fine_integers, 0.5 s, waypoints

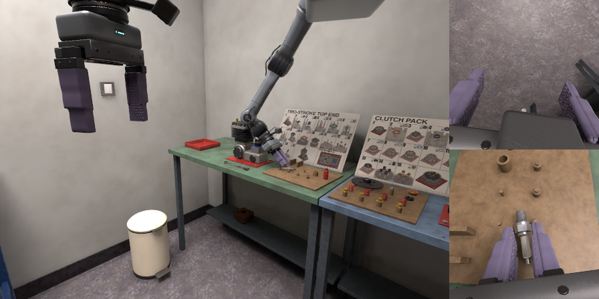R 147 -395 48, -66 25 -71, 36 93 0, 21. L 325 459 361, 0 0 -100, 0 -100 0, 94. Base. Camera 69 732 403, 31 -92 -25, -95 -32 -1
14681,-39531,4766,-4253,-23244,-1795,2100,32463,45854,36141,-31403,-2,7,9400,0,0,0

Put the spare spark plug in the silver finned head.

14744,-39721,2966,-4201,-23261,-1806,2100,32479,45793,36116,-31417,-4,1,9400,1,-7,-1
